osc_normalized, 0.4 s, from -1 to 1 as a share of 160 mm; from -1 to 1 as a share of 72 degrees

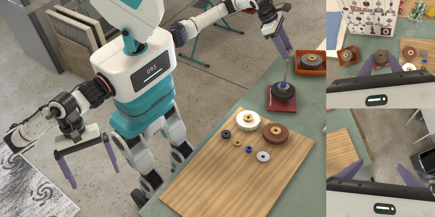R 367 -442 340, 31 -14 -94, -42 -91 0, 128. L 474 462 300, 47 17 -87, 34 -94 0, 50. Camera 982 -548 1166, -57 39 -72, 68 72 -15

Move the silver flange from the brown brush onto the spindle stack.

[0.000, 0.000, 0.000, 0.000, 0.000, 0.000, -1.00, -0.026, 0.061, -0.061, 0.000, 0.000, 0.000, 0.31]
